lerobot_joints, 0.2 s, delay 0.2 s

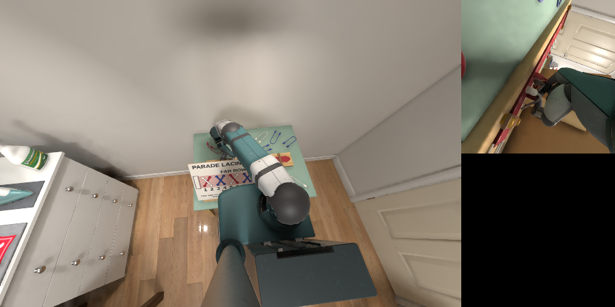R joints -22 99 48 102 107, 370 153 45, -85 28 -45, -32 -95 0, 0, tips 16 40 106, 19 51 108, 6 44 63. Torso joints 834. Base. Head -6 63. Camera 1 166 965, 45 -4 -89, -10 -100 0
{"j1.pos": -21.7, "j2.pos": 98.9, "j3.pos": 47.9, "j4.pos": 102.5, "j5.pos": 106.8, "grip.pos": 0, "thumb_x.pos": 16.0, "thumb_y.pos": 40.1, "thumb_z.pos": 105.5, "index_x.pos": 19.2, "index_y.pos": 51.0, "index_z.pos": 107.6, "middle_x.pos": 6.1, "middle_y.pos": 44.5, "middle_z.pos": 63.1, "t1.pos": 833.6, "forward.pos": 0.0, "left.pos": 0.0, "turn_left.pos": 0.0, "pan.pos": -5.6, "tilt.pos": 63.1}

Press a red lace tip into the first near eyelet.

{"j1.pos": -21.6, "j2.pos": 98.6, "j3.pos": 48.4, "j4.pos": 102.2, "j5.pos": 106.9, "grip.pos": 0, "thumb_x.pos": 18.5, "thumb_y.pos": 46.9, "thumb_z.pos": 102.2, "index_x.pos": 21.2, "index_y.pos": 43.7, "index_z.pos": 103.0, "middle_x.pos": 6.1, "middle_y.pos": 44.5, "middle_z.pos": 63.6, "t1.pos": 832.8, "forward.pos": 0.0, "left.pos": 0.0, "turn_left.pos": 0.0, "pan.pos": -5.7, "tilt.pos": 63.1}
